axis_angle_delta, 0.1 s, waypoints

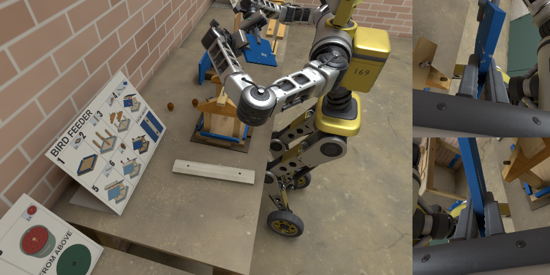R 327 -40 277, -42 80 -43, 78 7 -62, 10. L 343 88 312, -30 -83 -47, -77 -7 63, 10. Base. Camera 135 1004 794, 26 -64 -72, -93 -37 0

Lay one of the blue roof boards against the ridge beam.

right position: 0.1 0.0 0.1; rotation: -0.65 -0.64 0.41 0.7; gripper: 0.0
left position: 0.0 0.0 0.0; rotation: 0.55 -0.83 -0.06 0.4; gripper: 0.0
base: 0.0 0.0 0.0
